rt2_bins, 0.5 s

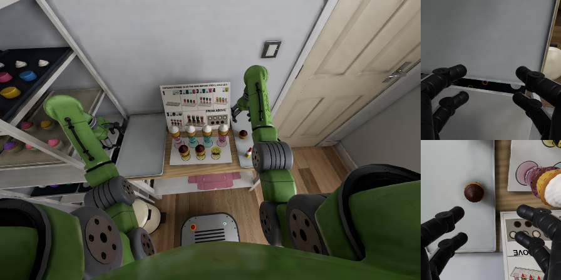R 598 -225 217, 10 0 -100, 1 100 0, 60, tips 18 -38 146, 18 38 147, -18 38 147, -18 -38 147. L 510 406 229, 21 0 -98, -98 0 -21, 57, tips 18 36 147, 18 -36 147, -18 -36 147, -18 36 147. Base. Camera 104 -6 781, 54 -5 -84, -9 -100 0

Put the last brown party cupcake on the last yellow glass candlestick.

0 137 101 69 128 128 129 133 128 128 128 128 128 128 128 128 128 128 128 128 128 128 128 128 128 128 141 128 128 128 128 128 128 128 128 128 128 128 128 128 128 128
